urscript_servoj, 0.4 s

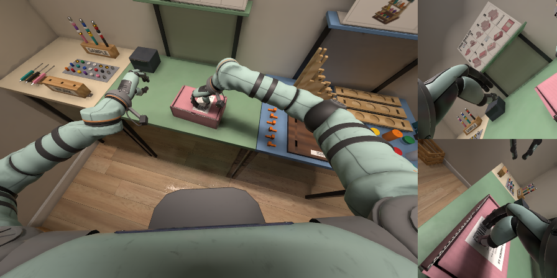R joints 65 32 -56 89 87 -69 12, 519 11 81, 2 -1 -100, 38 93 0, 26, tips 13 20 104, 18 59 105, 4 58 105. L joints 29 61 -33 131 8 -60 87, 523 197 199, 69 -15 -71, -69 15 -71, 13, tips 13 -27 104, 17 -52 105, 4 -52 105. Torso joints 241. Base. Camera 127 -2 546, 45 -3 -89, -4 -100 1
servoj([1.1427, 0.5666, -0.9766, 1.5462, 1.5219, -1.2003, 0.2080]) # right
rq_move(173) # right
set_thumb([0.013, 0.020, 0.104]) # right
set_index([0.018, 0.059, 0.105]) # right
set_middle([0.004, 0.058, 0.105]) # right
servoj([0.5055, 1.0663, -0.5729, 2.2908, 0.1461, -1.0425, 1.5122]) # left
rq_move(214) # left
set_thumb([0.013, -0.027, 0.104]) # left
set_index([0.017, -0.052, 0.105]) # left
set_middle([0.004, -0.052, 0.105]) # left
set_torso([0.241])
set_base([0.000, 0.000, 0.0000])

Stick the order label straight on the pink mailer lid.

servoj([1.1316, 0.5677, -0.9829, 1.5614, 1.5059, -1.1968, 0.2213]) # right
rq_move(163) # right
set_thumb([0.013, 0.018, 0.105]) # right
set_index([0.017, 0.059, 0.105]) # right
set_middle([0.004, 0.059, 0.105]) # right
servoj([0.5057, 1.0674, -0.5720, 2.2924, 0.1475, -1.0437, 1.5124]) # left
rq_move(213) # left
set_thumb([0.012, -0.027, 0.104]) # left
set_base([0.000, 0.000, -0.0003])
